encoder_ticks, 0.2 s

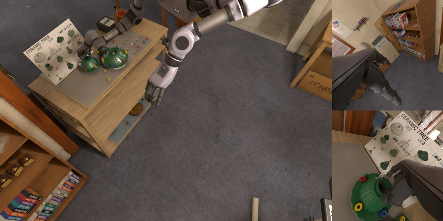R joints 7 19 71 -11 -53 53, 488 -499 973, 0 -1 -100, 69 -72 1, 27, tips 12 18 124, 23 74 125, 5 45 63, -12 43 56, -28 40 51. L joints -5 128 127 86 -36 55, 488 386 1466, 0 0 -100, -100 0 0, 96, tips 15 12 123, 26 -105 124, 5 -106 125, -16 -106 122, -40 -102 103. Torso joints 801. Base. Camera 793 799 2172, -32 -39 -86, -75 66 -2
2129,2265,2852,1928,1450,2647,27,12,18,124,23,74,125,5,45,63,-12,43,56,-28,40,51,1991,3510,3497,3029,1643,2668,96,15,12,123,26,-105,124,5,-106,125,-16,-106,122,-40,-102,103,801,0,0,2048

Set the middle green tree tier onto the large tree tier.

2129,2265,2855,1929,1449,2646,12,22,61,108,19,31,104,5,45,63,-12,43,56,-28,40,51,1991,3510,3497,3028,1643,2669,96,15,12,123,26,-105,124,5,-106,125,-16,-106,122,-40,-102,103,802,0,0,2048
